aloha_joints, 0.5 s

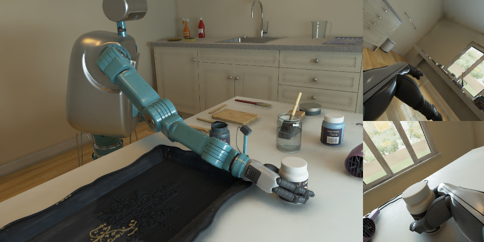R joints 58 37 52 35 37 -24 21, 619 -776 792, 93 0 -38, 0 -100 -1, 57, tips 15 10 126, 20 86 129, 4 78 125. L joints -21 34 -29 110 11 30 86, 313 91 692, 26 -96 1, -96 -26 -2, 96, tips 15 12 123, 21 -106 124, 4 -106 125. Torso joints 158. Camera 311 -1422 1220, 4 94 -34, 100 -7 -7
[-0.371, 0.589, -0.502, 1.913, 0.186, 0.516, 1.494, 1.00, 0.015, 0.012, 0.123, 0.021, -0.106, 0.124, 0.004, -0.106, 0.125, 1.006, 0.643, 0.910, 0.607, 0.648, -0.422, 0.370, 0.59, 0.015, 0.010, 0.126, 0.020, 0.086, 0.129, 0.004, 0.078, 0.125, 0.158]

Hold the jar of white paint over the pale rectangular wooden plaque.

[-0.371, 0.589, -0.502, 1.912, 0.186, 0.517, 1.494, 1.00, 0.015, 0.012, 0.123, 0.021, -0.106, 0.124, 0.004, -0.106, 0.125, 0.992, 0.590, 0.927, 0.836, 0.453, -0.580, 0.565, 0.42, 0.016, 0.032, 0.125, 0.021, 0.077, 0.129, 0.004, 0.061, 0.120, 0.158]
